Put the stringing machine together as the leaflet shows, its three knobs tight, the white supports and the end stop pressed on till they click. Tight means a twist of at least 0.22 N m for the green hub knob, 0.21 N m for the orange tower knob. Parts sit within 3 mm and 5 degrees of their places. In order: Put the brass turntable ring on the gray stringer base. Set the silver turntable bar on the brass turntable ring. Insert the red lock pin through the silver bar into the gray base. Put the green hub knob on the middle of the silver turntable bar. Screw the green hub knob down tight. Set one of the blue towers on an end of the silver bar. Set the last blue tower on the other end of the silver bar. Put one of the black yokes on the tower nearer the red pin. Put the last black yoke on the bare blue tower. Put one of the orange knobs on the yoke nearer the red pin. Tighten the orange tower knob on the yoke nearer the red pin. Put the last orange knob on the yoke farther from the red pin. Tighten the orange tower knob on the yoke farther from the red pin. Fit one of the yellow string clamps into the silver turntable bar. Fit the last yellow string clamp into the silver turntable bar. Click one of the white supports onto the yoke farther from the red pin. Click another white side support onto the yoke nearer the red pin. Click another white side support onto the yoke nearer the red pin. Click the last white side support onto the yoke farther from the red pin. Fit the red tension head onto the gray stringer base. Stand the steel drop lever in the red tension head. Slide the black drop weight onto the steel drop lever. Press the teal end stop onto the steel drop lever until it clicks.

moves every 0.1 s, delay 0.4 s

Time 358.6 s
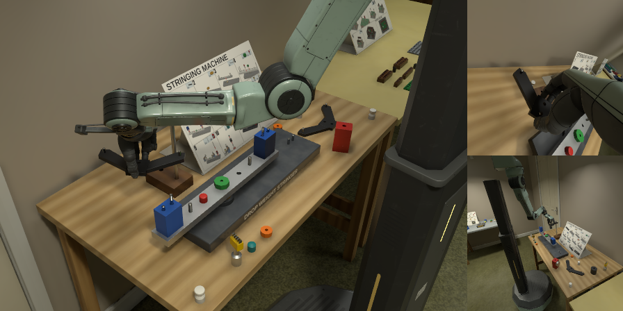C536 R439684485499600501505499600048t520522649i531589650m508589650r487552567e527623469

R494498480500495500500 B496500477
R494499480500495500500 B496500477
R495499480500496500500 B496500477
R495499480500496500500 B496500478
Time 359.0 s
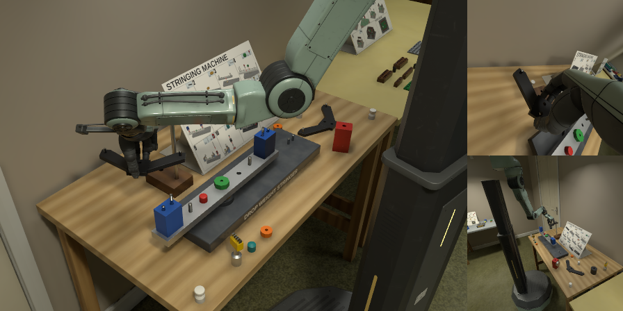C536 R439684485499600500505500600048t520522649i531589650m508589650r487552567e527622469

R494498481500495501500 B496500478
R494499481500495501500 B496500478
R495499482500496500500 B496500479
R495499482500496500500 B497500480
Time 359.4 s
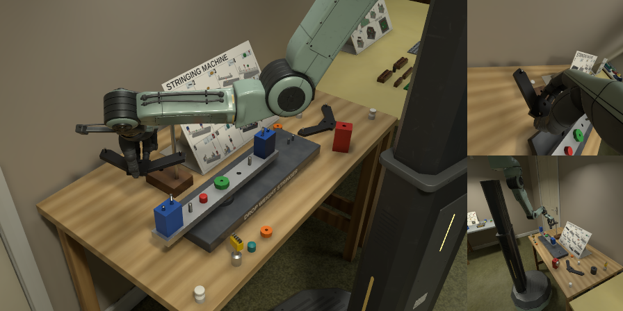C536 R440684485500600500505500600048t520522649i531589650m508589650r487552567e527621468

R495499482500496500500 B497500480
R495499482500496500500 B497500480
R495498483500496500500 B497500481
R495498483500496500500 B497500481
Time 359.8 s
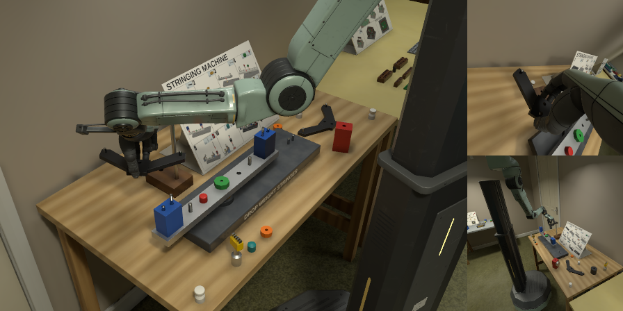C536 R440684485499600501505499600048t520522649i531589650m508589650r487552567e528620468

R495499483499496500500 B496500482
R496499484499497500500 B497500483
R496499484500497500500 B497500483
R496499485500497500500 B497500483
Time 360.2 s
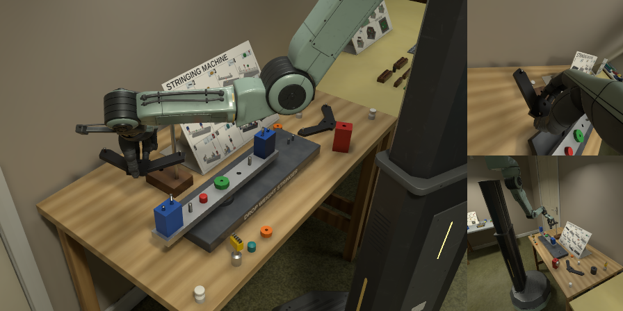C536 R439684485499600501505499600048t520522649i531589650m508589650r487552567e528619467

R496499486500496500500 B497500484
R496498486500496500500 B498500485
R497498486500497500500 B498500486
R497499487500497500500 B497500487
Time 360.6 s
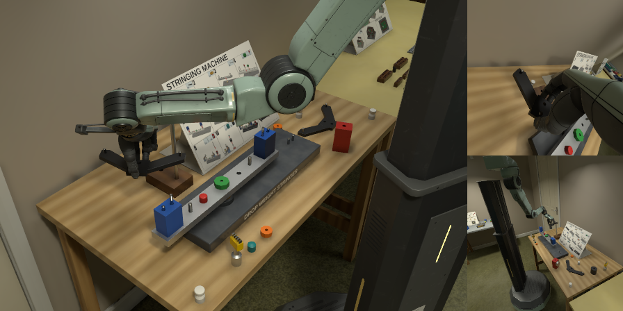C536 R440684485500600500505500600048t520522649i531589650m508589650r487552568e527618467

R497500488500497500500 B497500487
R497499488 B498500488
R497498488500498501500 B498500488
R497499489500497500500 B498500489
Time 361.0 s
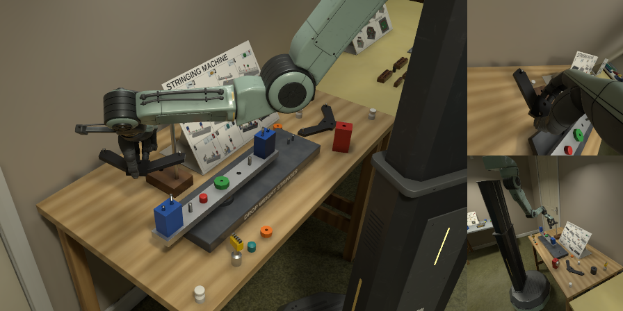C536 R440684484500600500504500600048t520522649i531589650m508589650r487552567e528617466

R497499491500497500500 B499500490
R497499491 B499500491
R498499491500498500500 B498500492
R498498491 B498500492
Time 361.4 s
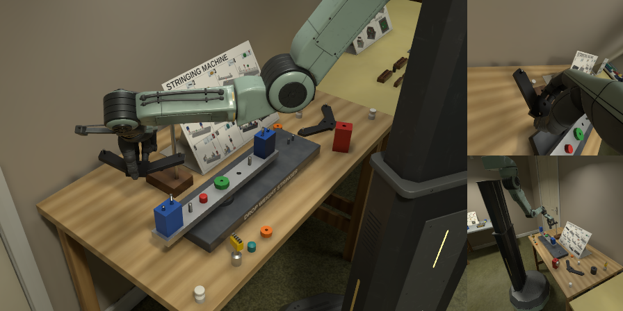C536 R440684484500600500504500600048t520522649i531589650m508589650r487552567e528617465

R498498492501498500500 B499500493
R498499493 B499500494
R499499494500499500500 B499500495
R499499495 B499500495
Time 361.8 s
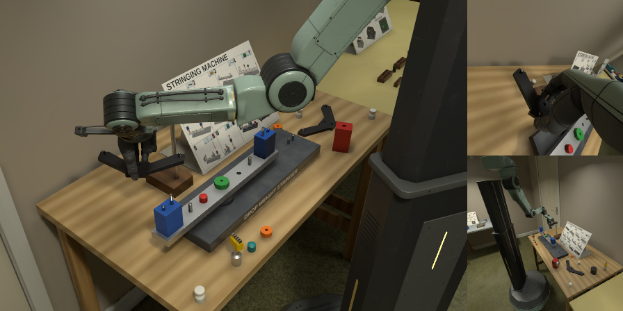C536 R439684483500600500504500600048t520522649i531589650m508589650r487552567e528616465

R499499495500499500500 B500500496
R499499496 B500500497
R500499497500499500500 B499500498
R500499497 B499500498
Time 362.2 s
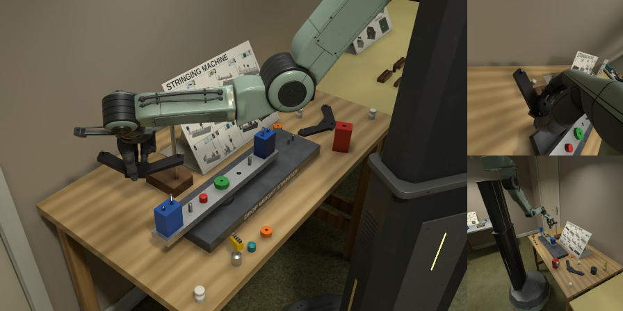C536 R439684483500600500504500600048t520522649i531589650m508589650r487552567e527616464

R500499493500498500500
R499498482500496500500
R499499483
R499499493t501529493m500486496 B498500501
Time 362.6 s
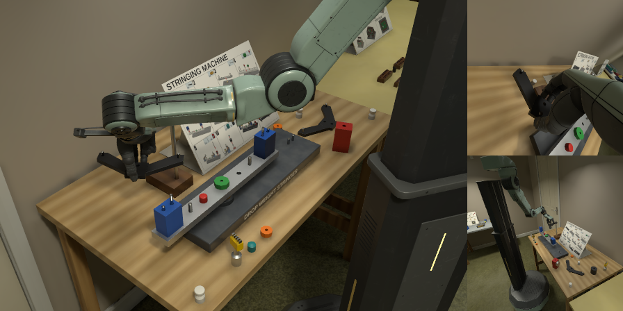C536 R439684482500600500503500600048t520522649i531589650m508589650r487552567e527616464

R499499502500499500500 B496500501
R499498505 B495500501
R499498506 B494500501
R499499507 B493500501
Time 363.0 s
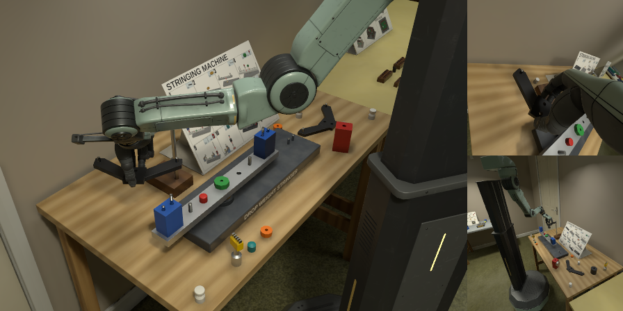C536 R439684477500600500500500600048t520522649i531589650m508589650r487552568e527615462

R498499508 B492500501
R498499509 B491500501
R497499510501501501500 B490500501
R497499512 B489500501
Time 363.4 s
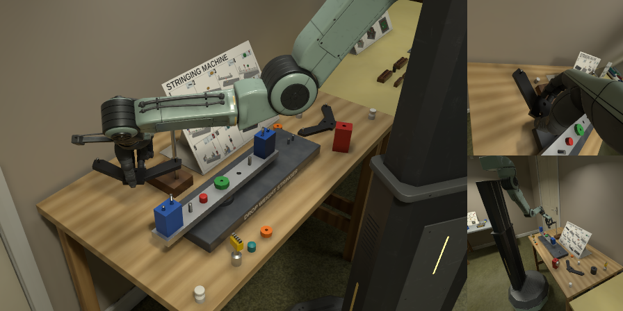C536 R439684476500600500498500600048t519522649i531589650m509590650r487552568e528615460

R498498512 B489500501
R498498513 B488500501
R497499514 B487500501
R496499514 B486500502
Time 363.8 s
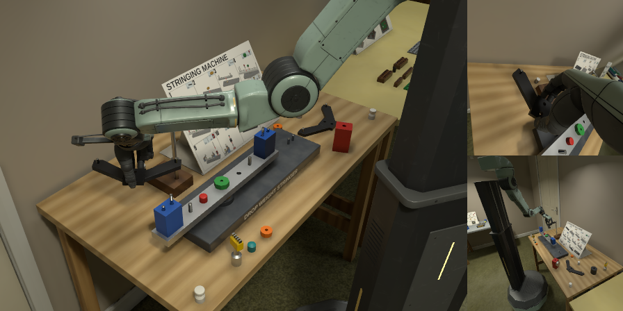C536 R438684476499600500499500600048t519522649i531589650m509590650r487552568e528615458

R496498514 B486500502
R496498515 B485500502
R497499516500501500500 B484500502
R497499517 B484500502
